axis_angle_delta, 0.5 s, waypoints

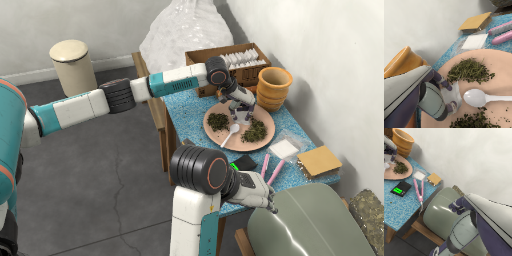R 623 -171 920, 0 0 -100, 100 0 0, 93, tips 15 -10 122, 21 103 119, 4 105 123, -13 105 119, -28 101 98. L 836 238 738, -2 0 -100, -98 21 2, 9, tips 15 -28 122, 21 -68 123, 6 -36 87, -9 -31 78, -18 -32 70. Camera 412 -453 1506, 22 65 -72, 95 -31 1

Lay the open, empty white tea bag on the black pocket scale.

right position: 0.1 0.0 -0.1
left position: 0.0 0.1 -0.8; rotation: 0.39 0.90 0.18 0.5; gripper: 1.5; thumb: -0.1 0.3 0.2; index: 0.0 -0.4 0.0; middle: 0.0 0.0 0.0; ring: 0.0 0.0 -0.1; little: 0.0 -0.1 0.0
